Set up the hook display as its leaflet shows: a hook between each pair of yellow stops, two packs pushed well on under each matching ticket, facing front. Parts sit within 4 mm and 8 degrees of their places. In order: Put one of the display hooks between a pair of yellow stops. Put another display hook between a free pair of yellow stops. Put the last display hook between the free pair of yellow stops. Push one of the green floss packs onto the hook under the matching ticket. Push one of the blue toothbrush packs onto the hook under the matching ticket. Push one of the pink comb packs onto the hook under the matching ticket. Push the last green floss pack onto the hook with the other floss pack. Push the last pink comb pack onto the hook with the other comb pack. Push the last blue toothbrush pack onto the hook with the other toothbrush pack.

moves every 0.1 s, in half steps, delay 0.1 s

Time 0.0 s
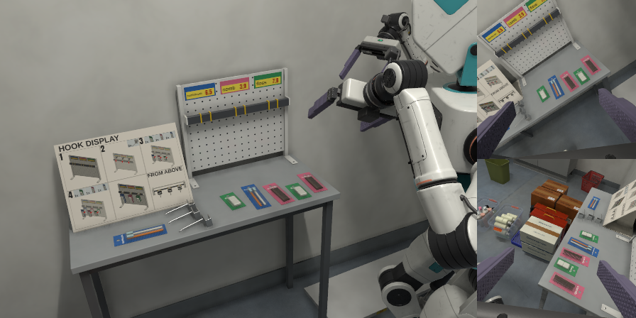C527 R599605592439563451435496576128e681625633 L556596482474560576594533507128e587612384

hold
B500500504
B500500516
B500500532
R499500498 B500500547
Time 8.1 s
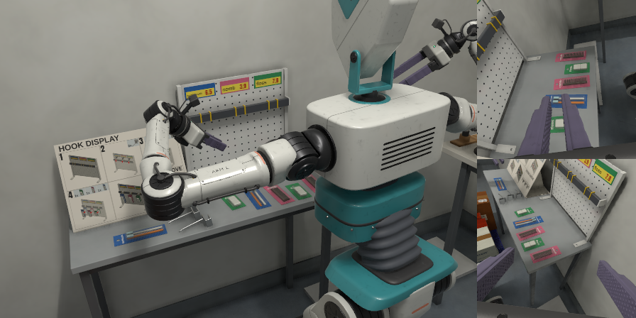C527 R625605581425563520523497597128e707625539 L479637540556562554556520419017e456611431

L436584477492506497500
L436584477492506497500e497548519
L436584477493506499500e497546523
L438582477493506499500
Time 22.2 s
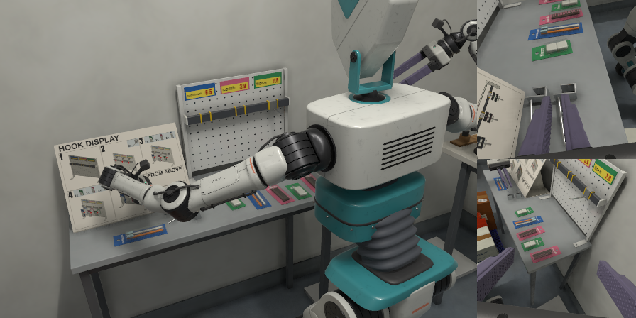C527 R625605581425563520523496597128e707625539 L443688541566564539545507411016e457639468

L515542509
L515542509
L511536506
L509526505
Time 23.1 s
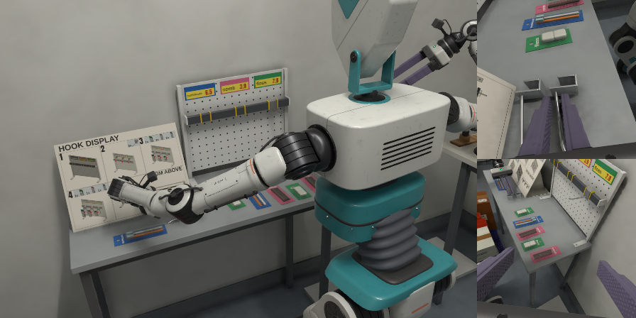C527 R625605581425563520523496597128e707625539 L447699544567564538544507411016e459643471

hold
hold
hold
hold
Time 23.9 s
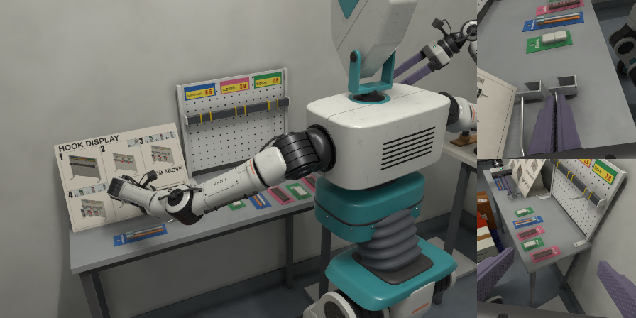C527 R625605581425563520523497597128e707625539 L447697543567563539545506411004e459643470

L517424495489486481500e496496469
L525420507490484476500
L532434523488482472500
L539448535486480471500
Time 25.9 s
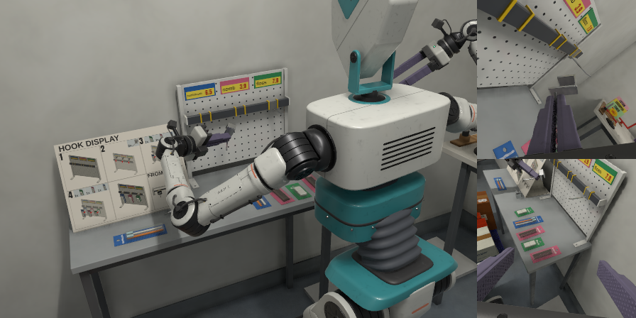C527 R625605581425563520523496597128e707625539 L486645584568519571550417475004e463650467

L535460546486480473500e506506513
L535460546486480473500e503502518
L538460547487480471500
L533464547488480472500
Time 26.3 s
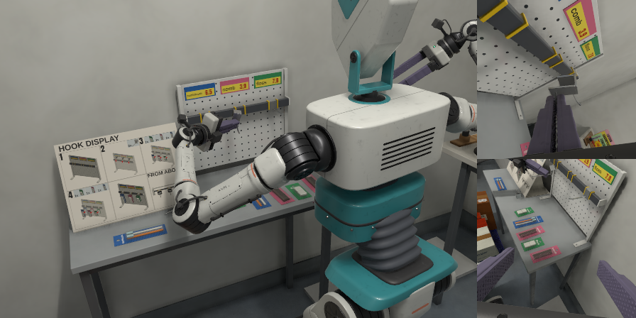C527 R625605581425563520523497597128e707625539 L494637595560514579534407491004e463650470

L528470549486480473500
L519476550487480475500
L510486554488482477500
L503496549489486481500
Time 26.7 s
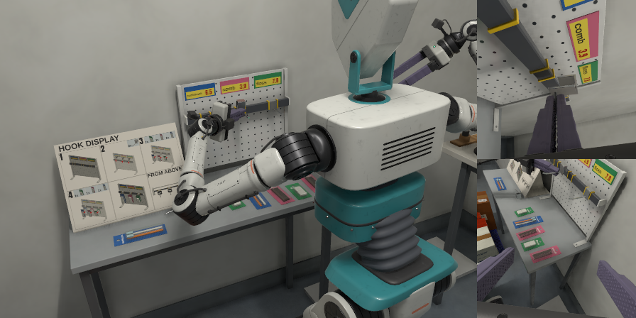C527 R625605581425563520523496597128e707625539 L499630608549511587513401505004e463646478

L499500539491488484500
L498502525495492489500
hold
hold
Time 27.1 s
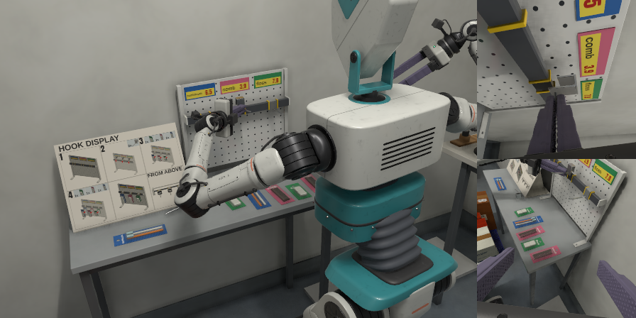C527 R625605581425563520523496597128e707625539 L499631614545511589505401510004e463645482

hold
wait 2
L500502504
L499504509498500501500
L498504512
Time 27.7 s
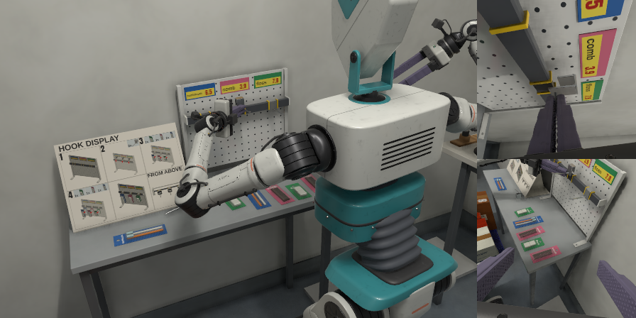C527 R625605581425563520523496597128e707625539 L499631614545511589505401510004e463646482

L498504510
L499508507
L499510503
L500510500
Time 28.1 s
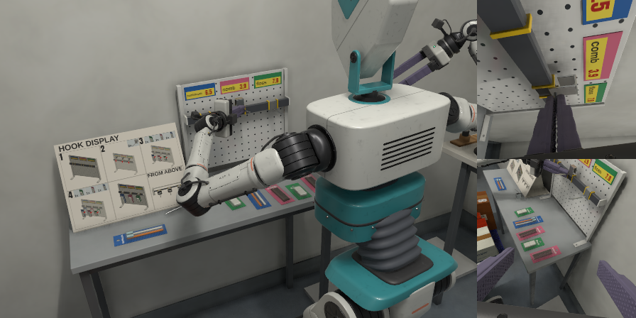C527 R625605581425563520523496597128e707625539 L499632616545512589505401511004e464646484

L500510500
L501512502
L500512500
L500512500
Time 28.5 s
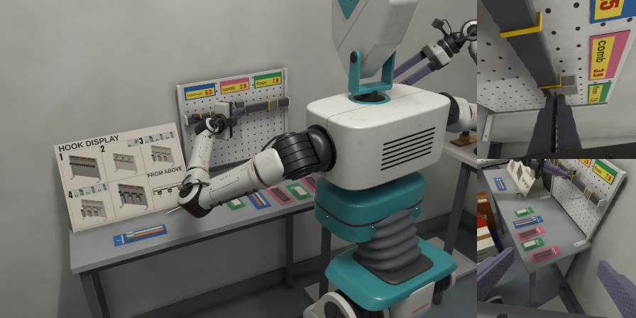C527 R625605581425563520523497597128e707625539 L499635616545512589505401511004e465647484

L500510500
L500510500
L500512500
L499510498
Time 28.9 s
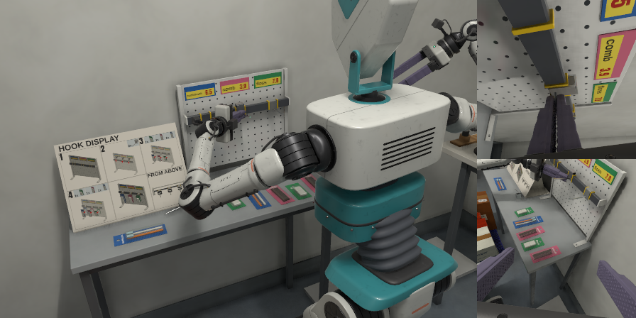C527 R625605581425563520523497597128e707625539 L499637616545512589505401511004e466648484

L499510498
L500512500
L500510500
hold
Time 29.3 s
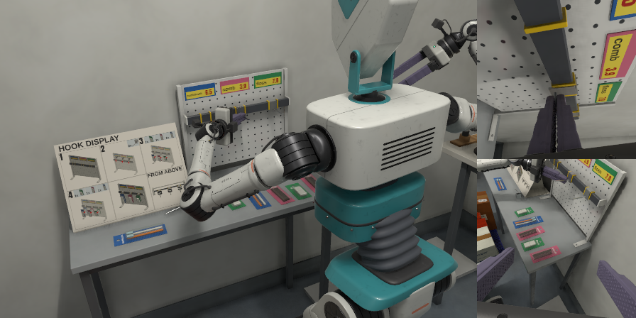C527 R625605581425563520523497597128e707625539 L499640616545512589505401511004e466649483

L500502500
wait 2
L500502500498500501514
L500502500498500501512
hold
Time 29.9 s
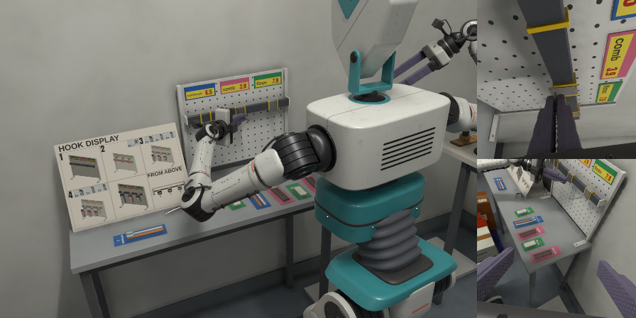C527 R625605581425563520523496597128e707625539 L499640616544512589505401511004e466650483

hold
L498498494
L491496478
L479496461501502502500
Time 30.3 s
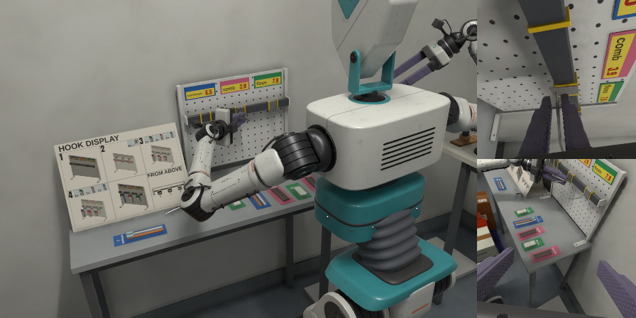C527 R625605581425563520523497597128e707625539 L499640616544513589506401511016e466649483

L468504451504506509500
L462512447509512516500
L465520454512518523500
L469526463514520527500
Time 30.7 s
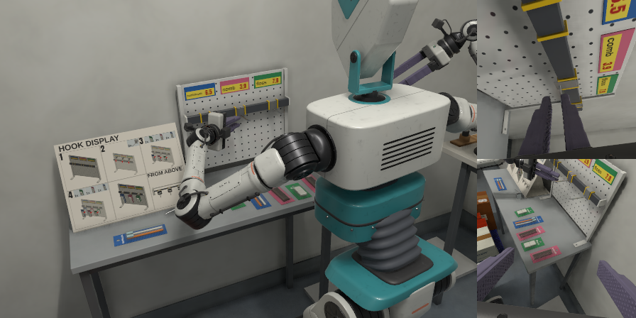C527 R625605581425563520523497597128e707625539 L492641606547513587512401508016e464650474

L469528468514520527500
L469528468512522528500
L469528468513522529500
L469528468513520529500
